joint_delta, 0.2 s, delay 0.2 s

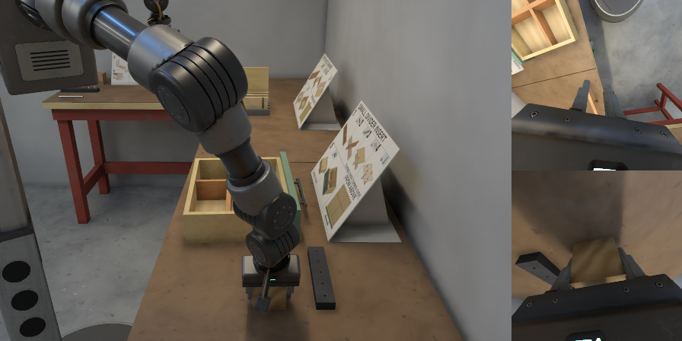R joints 53 72 -120 79 -8 17 42, 335 -546 850, 21 35 -91, -86 50 0, 70. L joints 115 21 -114 132 -68 4 -132, 414 167 1188, 9 5 -99, -49 87 0, 26. Torso joints 940. Base. Camera -64 -1140 1469, 48 77 -42, 85 -53 0

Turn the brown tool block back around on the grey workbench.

R466528498612580351658490 L502501501499500503498500 T498 B500500500
